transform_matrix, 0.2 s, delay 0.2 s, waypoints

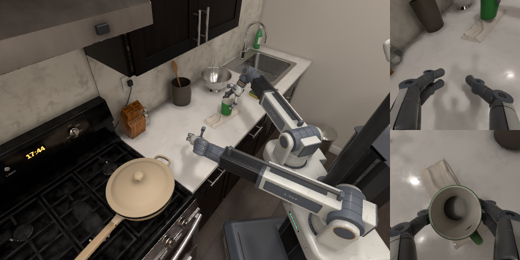R 254 -667 92, 44 8 -89, 17 -99 0, 70, tips 0 -44 145, 12 43 146, -12 43 146. L 492 -367 91, -3 -79 -61, -92 26 -30, 39, tips 0 28 145, 12 -27 147, -12 -28 147. Camera 610 447 952, -9 -71 -69, -99 11 2
right matrix: 0.880 0.167 0.445 0.254 0.147 -0.986 0.079 -0.667 0.452 -0.004 -0.892 0.092; gripper: 0.070; thumb: 0.000 -0.044 0.145; index: 0.012 0.043 0.146; middle: -0.012 0.043 0.146
left matrix: -0.399 -0.917 -0.026 0.492 -0.555 0.264 -0.789 -0.367 0.731 -0.300 -0.613 0.091; gripper: 0.039; thumb: 0.000 0.028 0.145; index: 0.012 -0.027 0.147; middle: -0.012 -0.028 0.147

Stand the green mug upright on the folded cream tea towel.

right matrix: 0.880 0.168 0.445 0.254 0.149 -0.986 0.077 -0.668 0.452 -0.002 -0.892 0.082; gripper: 0.055; thumb: 0.000 -0.007 0.135; index: 0.012 0.012 0.140; middle: -0.012 0.013 0.141
left matrix: -0.398 -0.917 -0.026 0.492 -0.555 0.263 -0.789 -0.367 0.731 -0.300 -0.613 0.091; thumb: 0.000 0.029 0.145; middle: -0.012 -0.028 0.146
